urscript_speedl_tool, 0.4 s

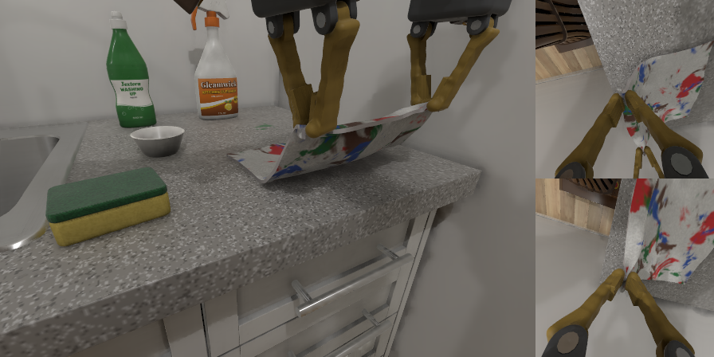R 209 47 343, 0 100 1, -50 -1 86, 4. L 44 52 244, 18 98 12, -51 -1 86, 4. Camera 1056, 0 42 91, 100 -1 0

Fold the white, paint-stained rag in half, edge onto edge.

speedl(in_tool([0.007, -0.029, -0.002, 0.01, 0.01, 0.04]), a=5) # right
rq_move(255) # right
speedl(in_tool([0.008, -0.016, -0.006, 0.02, 0.03, 0.03]), a=5) # left
rq_move(242) # left
